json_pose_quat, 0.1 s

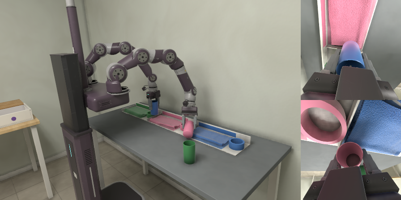R 390 -419 59, -39 -25 -88, 53 -85 1, 58. L 419 -68 108, 0 0 -100, -100 1 0, 57. Base. Camera -525 -1181 593, 61 74 -28, 76 -65 -7
{"right": {"position": [0.390, -0.419, 0.059], "rotation": [0.070, 0.934, 0.267, -0.229], "gripper": 0.058}, "left": {"position": [0.419, -0.068, 0.108], "rotation": [0.001, -0.703, 0.711, 0.002], "gripper": 0.057}, "base": [0.000, 0.000, 0.000]}

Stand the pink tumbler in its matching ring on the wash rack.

{"right": {"position": [0.392, -0.417, 0.081], "rotation": [0.062, 0.941, 0.268, -0.199], "gripper": 0.048}, "left": {"rotation": [0.001, -0.703, 0.711, 0.001], "gripper": 0.048}}
